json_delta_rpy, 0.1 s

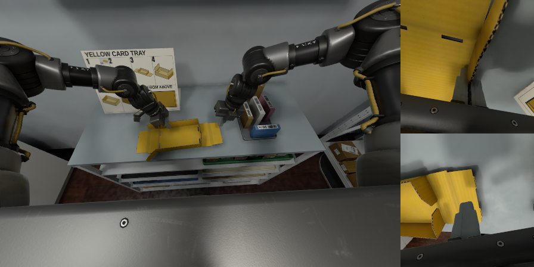R 481 -118 80, -1 24 -97, 6 -97 -24, 0. L 522 135 25, 2 -32 -95, 100 6 0, 2. Base. Head -3 58. Camera 119 -4 582, 53 -3 -85, -5 -100 0

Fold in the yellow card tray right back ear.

{"right": {"position": {"x": -1.7, "y": 1.6, "z": -0.7}, "rotation": {"roll": 2.7, "pitch": 0.3, "yaw": -0.8}}, "left": {"position": {"x": 0.7, "y": 4.7, "z": 0.1}, "rotation": {"roll": -0.4, "pitch": 0.1, "yaw": -0.3}, "grip": 0.00}}
